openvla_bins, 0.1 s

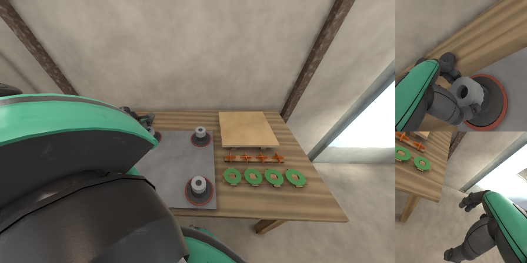R 519 290 205, 4 71 71, 35 -67 65, 84, tips 15 -3 124, 24 96 125, 6 96 125, -10 40 66, -22 39 59. L -292 -1 770, 5 71 70, 10 70 -71, 48, tips 29 -16 124, 21 -81 125, 4 -76 124, -10 -42 56, -22 -42 51. Base. Head 45 42. Camera 590, -4 -71 -70

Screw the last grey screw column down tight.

128 128 128 128 128 128 225 128 128 128 128 128 128 128 128 128 128 128 128 128 128 128 128 127 127 128 128 128 90 130 138 130 128 122 129 128 124 129 128 128 128 128 128 128 128 128 128 128 128
